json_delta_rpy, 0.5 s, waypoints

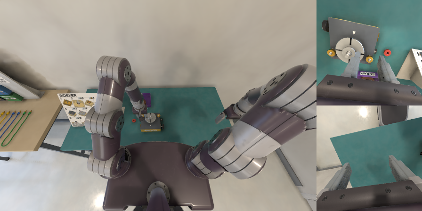R 267 -393 305, 0 0 -100, 0 100 0, 94. L 379 121 153, 1 0 -100, -3 100 0, 44. Base. Head 0 57. Camera 12 -2 865, 54 0 -84, 0 -100 0

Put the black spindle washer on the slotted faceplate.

{"right": {"position": {"x": 0.0, "y": 0.8, "z": 0.4}, "rotation": {"roll": -0.1, "pitch": 0.0, "yaw": 0.0}}, "left": {"position": {"x": -50.7, "y": 178.3, "z": -31.5}, "rotation": {"roll": 0.2, "pitch": 0.2, "yaw": 0.2}}, "base": {"forward": 0.1, "left": -0.2, "turn_left": 0.0}}
